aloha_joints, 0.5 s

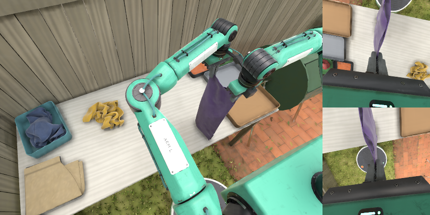R joints 109 35 -86 127 108 -96 93, 411 -105 493, 7 -6 -100, 0 -100 6, 3. L joints 100 4 -83 80 103 -97 -103, 559 -102 494, -7 -6 -100, -1 100 -6, 3. Torso joints 806. Base. Camera 181 355 1067, 47 -25 -85, -44 -90 2
[1.747, 0.078, -1.443, 1.390, 1.801, -1.696, -1.790, 0.03, 1.908, 0.603, -1.500, 2.211, 1.878, -1.680, 1.617, 0.03, 0.806, 0.000, 0.000, 0.000]

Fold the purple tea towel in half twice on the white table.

[1.714, 0.228, -1.423, 1.525, 1.807, -1.643, -1.807, 0.02, 1.927, 0.428, -1.544, 2.129, 1.880, -1.689, 1.695, 0.02, 0.805, 0.000, 0.000, 0.000]
